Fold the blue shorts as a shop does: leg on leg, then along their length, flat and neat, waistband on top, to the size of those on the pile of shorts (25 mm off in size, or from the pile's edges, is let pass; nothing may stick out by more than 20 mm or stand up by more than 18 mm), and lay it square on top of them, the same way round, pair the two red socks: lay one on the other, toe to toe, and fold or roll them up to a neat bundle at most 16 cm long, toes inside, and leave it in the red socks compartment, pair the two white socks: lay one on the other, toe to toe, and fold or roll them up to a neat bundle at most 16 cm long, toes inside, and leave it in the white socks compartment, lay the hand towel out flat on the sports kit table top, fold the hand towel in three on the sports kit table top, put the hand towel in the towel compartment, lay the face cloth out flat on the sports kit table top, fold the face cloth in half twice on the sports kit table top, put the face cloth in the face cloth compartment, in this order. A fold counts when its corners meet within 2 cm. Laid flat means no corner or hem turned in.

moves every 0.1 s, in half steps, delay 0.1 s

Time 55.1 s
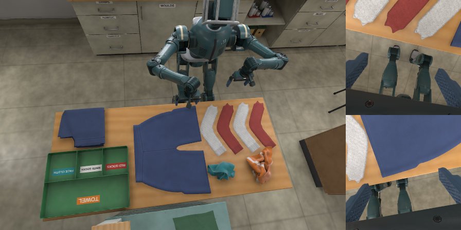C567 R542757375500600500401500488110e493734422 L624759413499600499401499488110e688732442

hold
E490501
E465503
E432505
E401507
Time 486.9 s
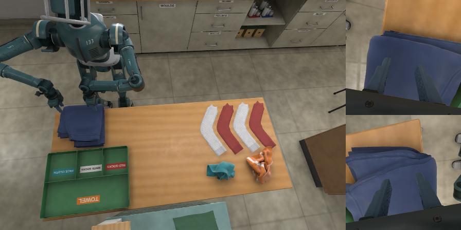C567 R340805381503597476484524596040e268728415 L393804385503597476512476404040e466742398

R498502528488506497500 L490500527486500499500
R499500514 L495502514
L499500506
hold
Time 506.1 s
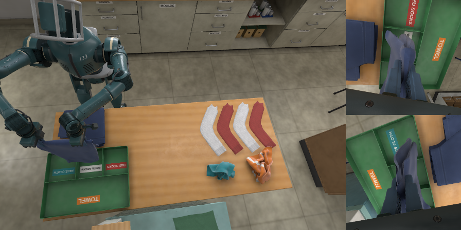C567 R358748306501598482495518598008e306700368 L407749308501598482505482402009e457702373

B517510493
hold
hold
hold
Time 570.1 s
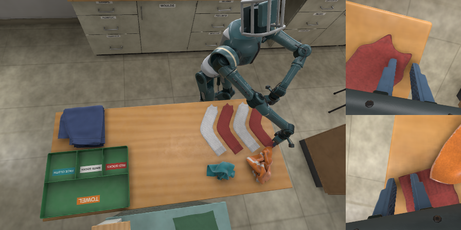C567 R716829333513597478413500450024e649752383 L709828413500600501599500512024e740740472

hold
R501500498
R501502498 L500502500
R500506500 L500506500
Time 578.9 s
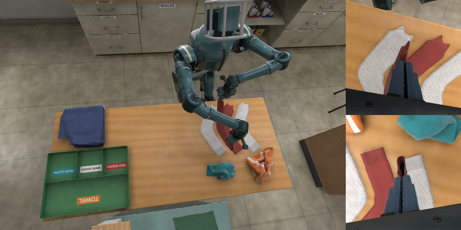C567 R615787322510598484414500449002e542720358 L607786400501600501599498512002e674711426

R483530492489502494500 L485532501499502504500
R503536496486500497500 L504538503498500508500
R518538500484500499500 L516538501498500510500
R530536502484500501500 L528536502498500510500
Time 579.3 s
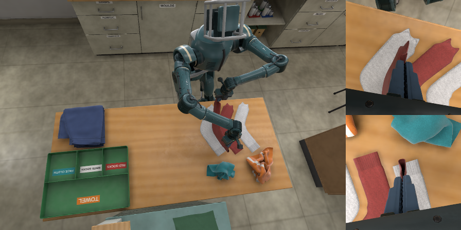C567 R613793321512596476414498450002e537721357 L606793401498600501599502512002e673715424

R536532504487500503500 L535532501498500512500
R540528504489500506500 L542530505498500512500
R542528503489500506500 L546528506498500512500
R542528503489500504500 L542528507499500512500
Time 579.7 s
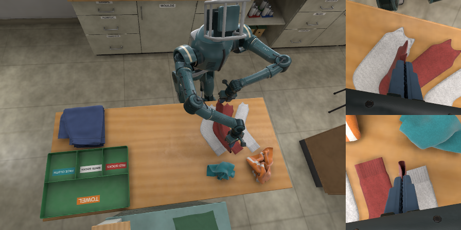C567 R621800321510594467414491450002e545724357 L613800401489599499599511512002e683721430

R540528502489500504500 L538528506500500510500
R538530502491498504500 L538534506500500510500
R536534504491498504500 L538536506498500510500
R536534505491498504500 L538534504498500510500
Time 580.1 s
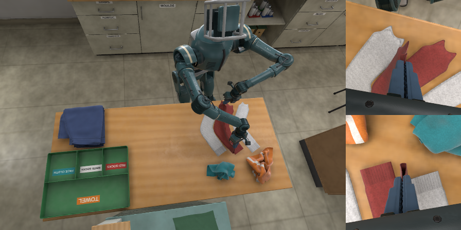C567 R628806322507592461414486451002e557728360 L621805402482598499598518512002e692727438

R535534507491500504500 L536532505498500510500
R532532505491500504500 L534532503498500510500
R530536504492500507500 L534534503499500512500
R530534502494500509500 L532532503499500512500
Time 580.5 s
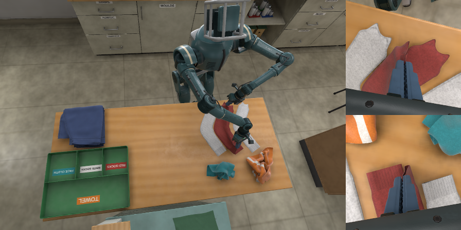C567 R637814323504589454415479451002e567733363 L629814403474597497596526511002e699733446

R532534503494500509500 L532532503498500512500
R534534503494500509500 L532532505498500512500e517520534
R536534504494500509500 L532534505498500512500e515522534
R532532503494500507500 L530530504498500512500e514518532
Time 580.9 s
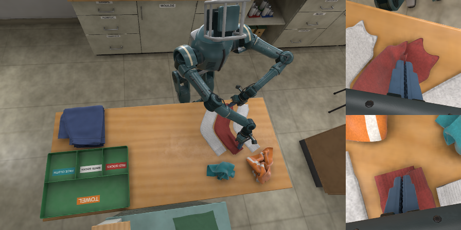C567 R644822323498587451417471452002e578742370 L636821404466594496593535511002e703738453

R528528502495498505500 L526526503500500510500e511518527
R522522501497498505500 L522520501500500508500
R516514501497500504500 L516516499499500506500
R508508502 L510510500
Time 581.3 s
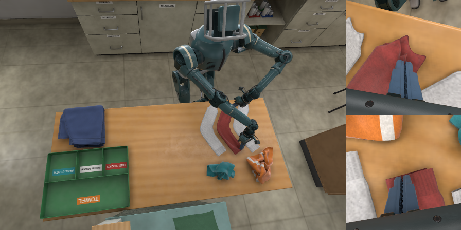C567 R649827324495586449419467453002e588751381 L641826404459591496591541511002e705742459

hold
R500500498
hold
hold
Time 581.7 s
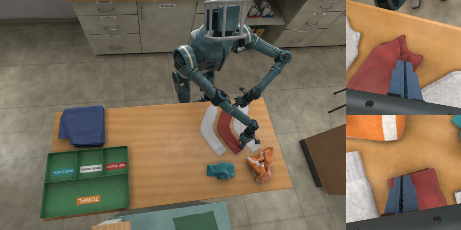C567 R650828324494586448418466453002e591754385 L642827404459591495590542511002e706743460

hold
hold
R502500500 L502502502
R505500503 L505502505
R509500506 L507504504
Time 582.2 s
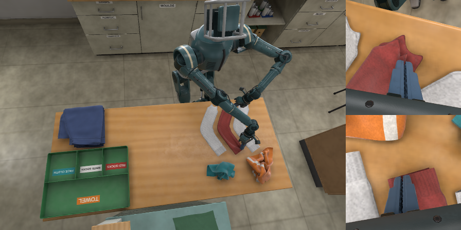C567 R650828324494586449418466453002e591754386 L642827405459591496590542511002e706743460

R509500506e522518539 L508504502
R509500506e519514537 L508504502
Re512508523 L509502504
R500502502 L507500504
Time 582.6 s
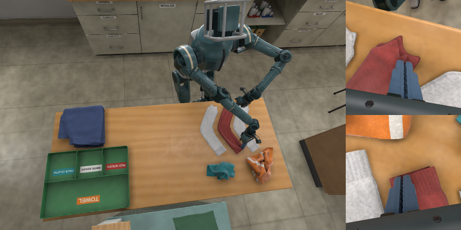C567 R652828325495586448418467453002e595757392 L644828405459591495590542511002e706743461

R496504501500500502500
R498500500
hold
hold
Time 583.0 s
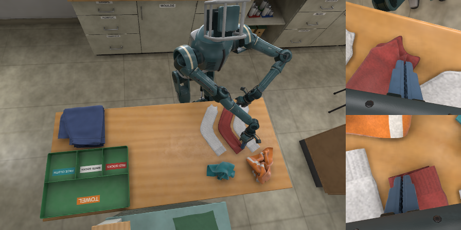C567 R651828325494585448419466453002e596758393 L645828406459591496590542511002e706743462

hold
R500500500500500500528 L500500500500500500528
hold
hold
hold
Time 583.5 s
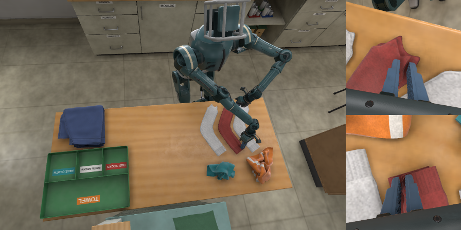C567 R652828325494585448419466453013e596758393 L645828406459591496590542511018e706743462

hold
hold
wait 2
R509490508 L510490502
R519478514e501482494 L518476502
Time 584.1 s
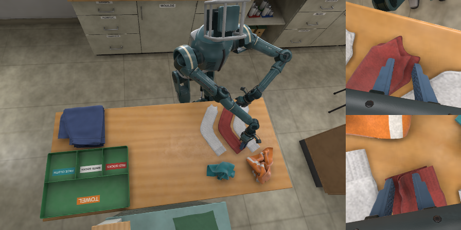C567 R651828325494585448419466453030e596758393 L645828406459591495590542511030e706743462

R521462519502500498500e480472457 L519462498501500496500
R508456518507502497500 L514458493502500492500
R502444519514504491500 L508456490501500484500
R491444523521504490500 L504458491503500476500
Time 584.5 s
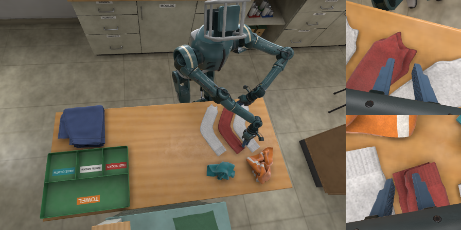C567 R654824329494586450419466452030e593753387 L648822405460592496591540511030e708739464

R475454530526504491500 L498460489504500470500
R468456528526504491500 L492462488504500470500
R467464522520502492500 L490470490503500478500
R474476515515502495500 L489480494501500484500
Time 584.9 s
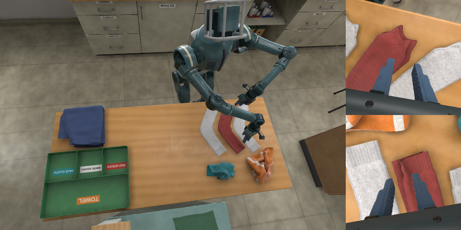C567 R651811334500594465415481451030e580745372 L648812403480598498597520512030e705731457

R484488509
L498498500
hold
hold
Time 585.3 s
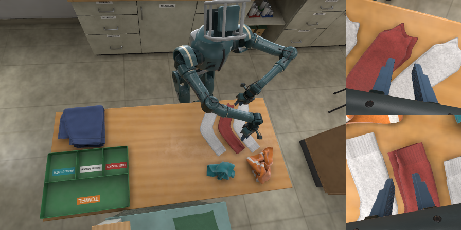C567 R647807336502596471414487450030e574743368 L647809402487599499598513512030e703728453

hold
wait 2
R502502500
hold
hold
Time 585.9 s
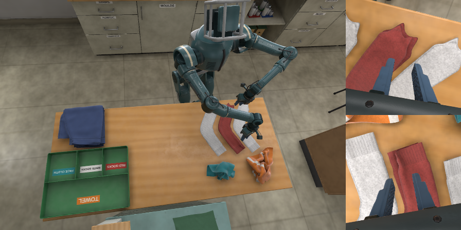C567 R647807336502596471414487450030e574743368 L647809402487599499598513512030e703728453

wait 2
L502500502502498500500 B500500498
L503500505 B501500496
L507500508500498500500 B501500493
L508500510500496500500 B501500491
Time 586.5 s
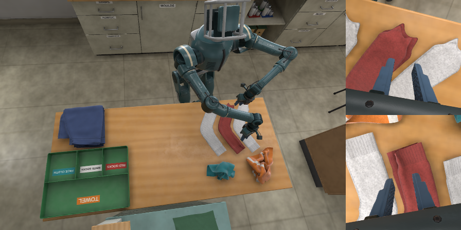C567 R647808336501596471414486451030e574743368 L647809402486599499598514512030e703728453

L510500512500496500500 B501500489
L510500514500496500500 B501500488
L513500517500494500500 B501499486
L515500519500494500500 B501499484
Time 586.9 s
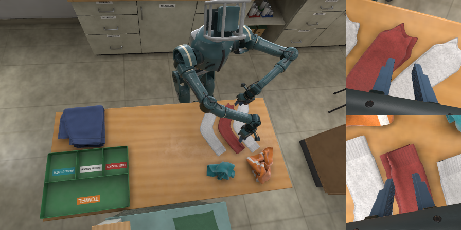C567 R643808334501596471413487453030e571743368 L647809402486599499598514512030e704728452

L515500521500492500500 B502500482
L515500522500492500500 B502500481
L519500525500492500500e509494525 B502499479
L519500524500492500500 B502499479
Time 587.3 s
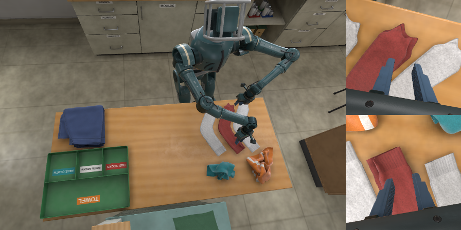C567 R636808330499596471410487458030e565743367 L647809402486599499598514512030e706728450

L519500526500492500500 B502500477
R500500500 L522500526500492500500 B503500476
L522500528500490498500 B503499476
L521500527502490498500 B502499476
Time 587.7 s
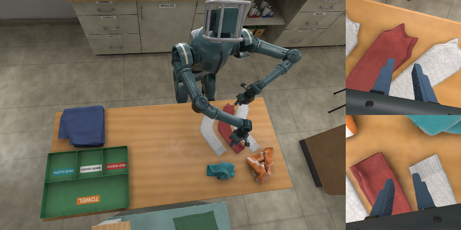C567 R626808325497596471408487464030e559744368 L647809402486599499598514511030e708727448

L519500527502490500500 B502499476
L519500528500490500500 B502499476
L522500528500492500500 B503499476
L520500526500492500500 B502500476
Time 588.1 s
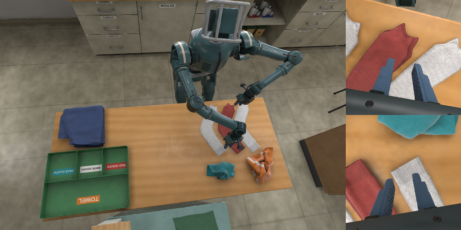C567 R616808321495596472405487471030e551744368 L646809402487599499598513512030e709728445

L521500525500492500500 B502500477
L519500525500490500500 B502500478
L518500525500492500500 B502499479
L518500523500492500500 B502499480
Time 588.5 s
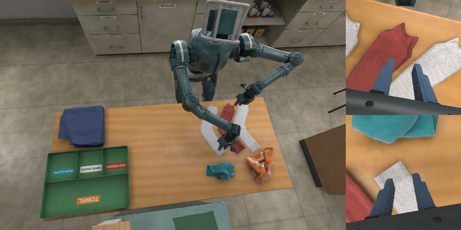C567 R606808318493596472404487477030e545744369 L646809402486599499598514511030e711729444

L516500522500492500500 B502499481
L514500520500494500500 B502500482
L512502517502494500500 B502500484
L512500514 B501500487
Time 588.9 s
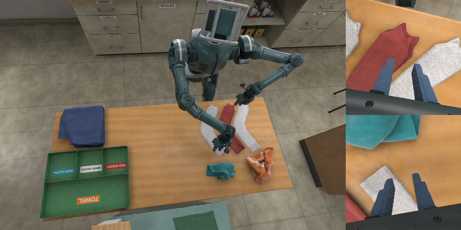C567 R597808316492596473402487483030e539744370 L646809402486599499598514511030e712731443

L510500513500496500500 B501499489
L508500511500496500500 B501500491
L506500509500496500500 B501500492
L505500505 B501500494
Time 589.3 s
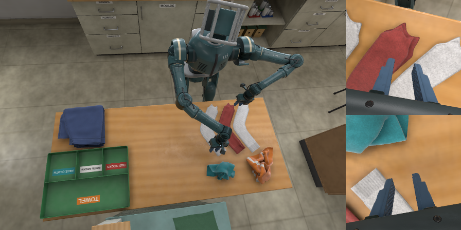C567 R591808315491596473402487486030e535744371 L646809401486599499598514511030e712731442

hold
L502500500
hold
hold
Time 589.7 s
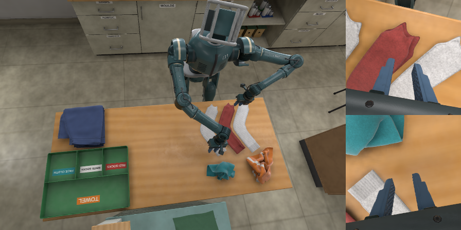C567 R590808314490596473402487487030e534744372 L646809401487599499599513511030e712732442

hold
R493496505502504500500 L498502500500508498506
R485492509504508497500 L496502501500516498500
R478490512503510495500 L494504501499524496500
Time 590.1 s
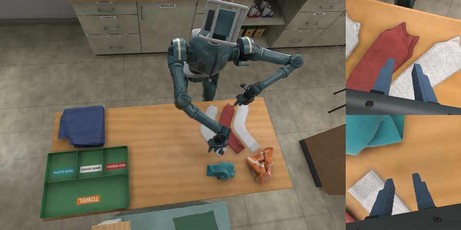C567 R590807315490596474402487488030e534743371 L646809401487599499599513509033e712732442

R474490515503512495500 L492506500497530496500
R472490515505514495500 L492506500497532496500
R472490514505514495500 L491504498499532496500
R470490516505514495500 L491506498499532496500
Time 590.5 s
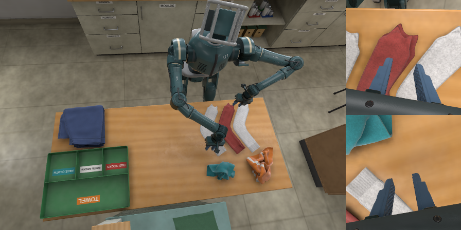C567 R584805318491597477401490497030e527742371 L644810401489599501599511488036e711731438

R469490518505514495500 L492506500497532496500
R469490518507514497500 L492508502497532496500
R470488516507514497500 L492508502499532494500e490492471
R472490515505514495500 L494508499499532494500e491492473
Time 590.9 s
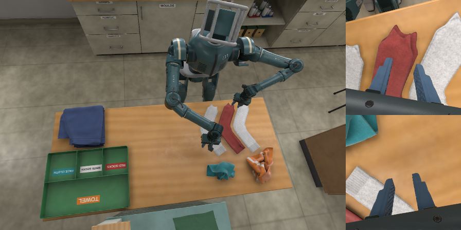C567 R578803321493598482400494507030e518742371 L642812401492600501593507465036e709731433

R473492517505514495500 L494506499497532496500e490496480
R471494520505514495500 L494506499497532496500
R471492520505514495500 L494506499497532496500
R469494518506514497500 L494506501499532496500e493516487
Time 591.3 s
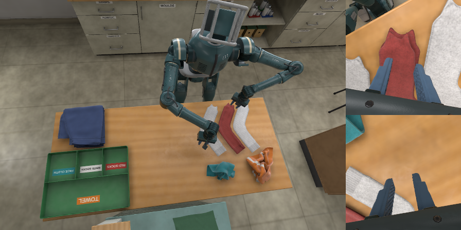C567 R572801325495599486402497517030e511741371 L641813401496600501583504444036e707730427

R471494518506514497500 L496506501499532496500
R471492518505514495500 L496506499499532496500
R469492518505514495500 L496506499497532496500
R469492518506512497500 L498506500497532496500
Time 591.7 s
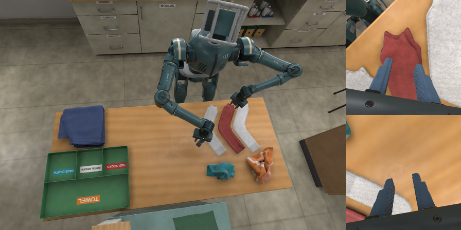C567 R566799329496599490404499527030e503741373 L640814400500600501567501426036e706732424

R471492518504510497500 L500506502500532498500
R472492515504510499500 L500506502500532500500
R470494514504510499500 L498506502500532500500
R472492514504508499500 L499506504500532500500e499494496
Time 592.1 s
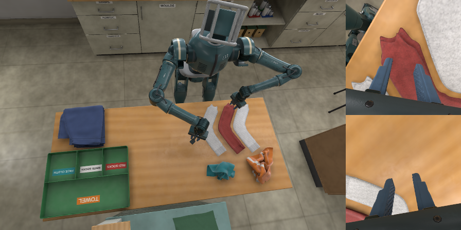C567 R560798332498600493406501535030e496741375 L639816401501600500548499412036e705732423

R474492513502508498500 L499506504500532500500
R474492515502510500500 L498504502500532500500e502502500
R477494517504510499500 L498504502500532500500e503514504
R475492517504510499500 L499506504500532500500
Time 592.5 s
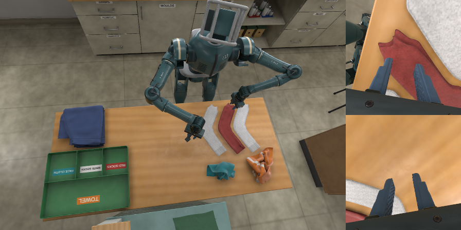C567 R554796335498600495409501541030e490740377 L639817401501600499525499403036e704732422

R471492518502510500500 L499506506500532500500
R469492518502508500500 L499504506500532500500
R469494518504508497500 L499506506500532500500
R467496519504510497500 L500508508500532500500
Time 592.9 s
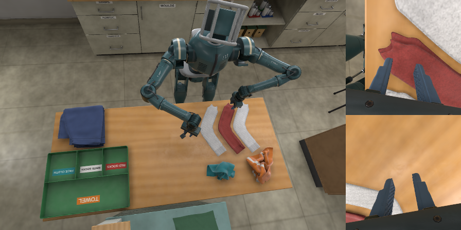C567 R549794339499600496412500547030e485739380 L638818402501600499505499400036e705734422

R465498519502510500500 L500510510502532500500e503510504
R461498520502508500500 L498512511500532500500e503522507
R461498520504508499500 L498512513500532500500e503518506
R461500520504510499500 L498512513500528500500e500510502
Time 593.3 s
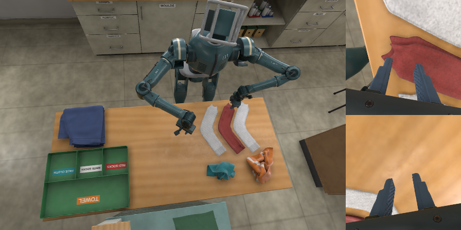C567 R541794343500600498415501553030e477739385 L638820404501600499478499402036e705736423

R461502520502510500500 L498514513498522500500e500508502
R461502520500510500500 L502520520494514503500e508520521
R465500519500510500500 L505524526493506503500e517528535
R480496510 L505516517493500503500
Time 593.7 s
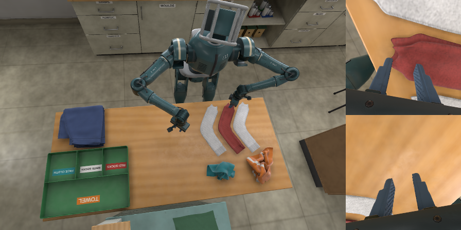C567 R532794347500600500419500559030e470739391 L638823408500600498462498408036e706739425

R493498503
hold
hold
L496504501498500500503
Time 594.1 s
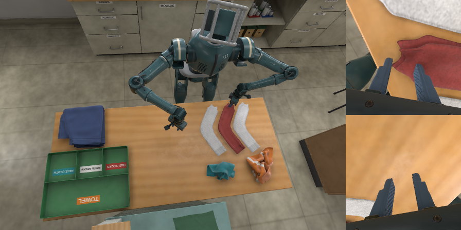C567 R530793349500600500421500561030e468739393 L638825410498600494462494408036e707741429

L494510499
L492514502496500501500
L492512502496500503500
L494506501
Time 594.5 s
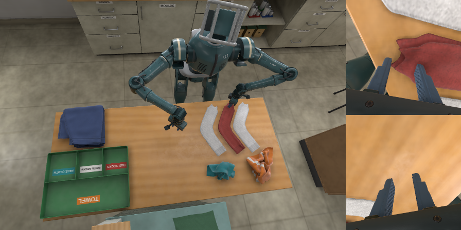C567 R530793349500600500421500561030e468739393 L637827410498600493462492408039e707743428

hold
hold
hold
L500502500
L500506500
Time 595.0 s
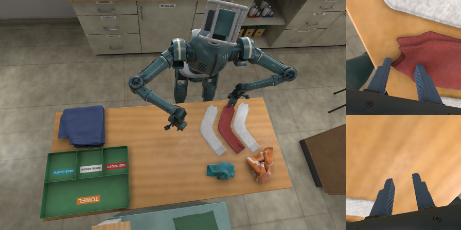C567 R530793349500600500421500561030e468739393 L637828410497600492462491408039e707743428

L500506500
L500506500
L500506500
L500506500
